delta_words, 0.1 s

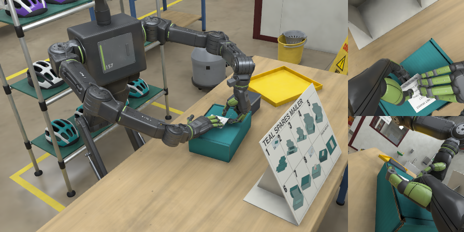R 74 859 1156, 38 84 39, 64 -54 55, 24, tips 91 68 74, 20 106 124, 3 108 125, -13 105 122, -29 103 103. L 160 804 1184, -58 78 23, -63 -62 47, 18, tips 15 -31 124, 24 -63 125, 6 -64 125, -10 -40 66, -21 -39 59. Base. Camera 1768, -4 55 83, 100 7 0

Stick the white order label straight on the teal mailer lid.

R left 1 down 15 near 2 tipnear 1 tipleft 3 close 15t500500500i501496501m498484502r502496499l501501500 L right 3 down 1 near 2 tipaway 3 tipleft 5 open 1t500500500i499500500m500500500r500500500l500500500 B500500500
